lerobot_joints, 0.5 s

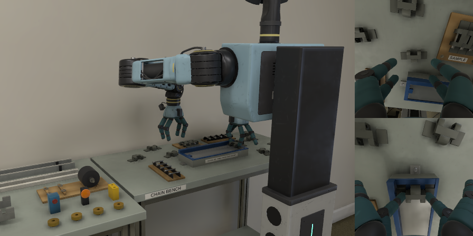R joints 70 55 -95 122 70 -78 -111, 367 -173 54, -1 1 -100, -100 -1 1, 112, tips 19 -92 115, 19 92 115, -19 30 133, -19 -23 133. L joints 84 30 -99 93 -96 78 -17, 478 96 92, 0 0 -100, 16 -99 0, 61, tips 19 39 131, 19 -39 131, -19 -39 131, -19 39 131. Torso joints 770. Base. Camera -739 828 483, 83 -51 -22, -52 -85 1
{"right_j1.pos": 70.1, "right_j2.pos": 54.8, "right_j3.pos": -94.6, "right_j4.pos": 122.0, "right_j5.pos": 69.5, "right_j6.pos": -78.3, "right_j7.pos": -110.7, "right_grip.pos": 100, "right_thumb_x.pos": 18.6, "right_thumb_y.pos": -92.1, "right_thumb_z.pos": 115.3, "right_index_x.pos": 18.6, "right_index_y.pos": 91.8, "right_index_z.pos": 115.0, "right_middle_x.pos": -18.6, "right_middle_y.pos": 29.9, "right_middle_z.pos": 132.6, "right_ring_x.pos": -18.6, "right_ring_y.pos": -23.4, "right_ring_z.pos": 132.8, "left_j1.pos": 84.2, "left_j2.pos": 30.4, "left_j3.pos": -99.3, "left_j4.pos": 93.2, "left_j5.pos": -96.0, "left_j6.pos": 78.1, "left_j7.pos": -16.9, "left_grip.pos": 55, "left_thumb_x.pos": 18.6, "left_thumb_y.pos": 38.8, "left_thumb_z.pos": 130.9, "left_index_x.pos": 18.6, "left_index_y.pos": -38.8, "left_index_z.pos": 130.7, "left_middle_x.pos": -18.6, "left_middle_y.pos": -38.8, "left_middle_z.pos": 130.7, "left_ring_x.pos": -18.6, "left_ring_y.pos": 38.6, "left_ring_z.pos": 130.6, "t1.pos": 770.3, "forward.pos": 0.0, "left.pos": 0.0, "turn_left.pos": 0.0}

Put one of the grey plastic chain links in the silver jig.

{"right_j1.pos": 69.8, "right_j2.pos": 54.5, "right_j3.pos": -94.8, "right_j4.pos": 121.6, "right_j5.pos": 69.2, "right_j6.pos": -78.0, "right_j7.pos": -110.7, "right_grip.pos": 100, "right_thumb_x.pos": 18.6, "right_thumb_y.pos": -92.2, "right_thumb_z.pos": 114.7, "right_index_x.pos": 18.6, "right_index_y.pos": 91.8, "right_index_z.pos": 115.5, "right_middle_x.pos": -18.6, "right_middle_y.pos": 19.5, "right_middle_z.pos": 131.0, "right_ring_x.pos": -18.6, "right_ring_y.pos": -12.8, "right_ring_z.pos": 130.4, "left_j1.pos": 84.2, "left_j2.pos": 30.4, "left_j3.pos": -99.3, "left_j4.pos": 93.2, "left_j5.pos": -96.0, "left_j6.pos": 78.1, "left_j7.pos": -16.9, "left_grip.pos": 56, "left_thumb_x.pos": 18.6, "left_thumb_y.pos": 39.2, "left_thumb_z.pos": 130.6, "left_index_x.pos": 18.6, "left_index_y.pos": -39.2, "left_index_z.pos": 130.7, "left_middle_x.pos": -18.6, "left_middle_y.pos": -39.2, "left_middle_z.pos": 130.7, "left_ring_x.pos": -18.6, "left_ring_y.pos": 39.0, "left_ring_z.pos": 130.6, "t1.pos": 770.3, "forward.pos": 0.0, "left.pos": 0.0, "turn_left.pos": 0.0}
